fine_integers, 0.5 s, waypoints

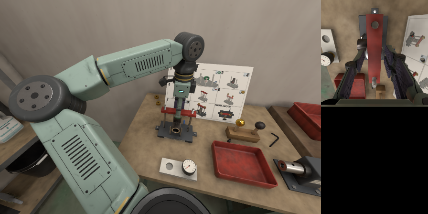R 605 11 154, 0 0 -100, 100 -1 0, 43. Base. Head 11 41. Camera 238 17 484, 74 15 -66, 20 -98 0
60514,1078,15431,-22259,-22140,8,4279,0,0,0,1996,7213

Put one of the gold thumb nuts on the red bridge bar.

60812,2222,19766,-22838,-21563,-2,4279,-2,-7,0,1988,7213
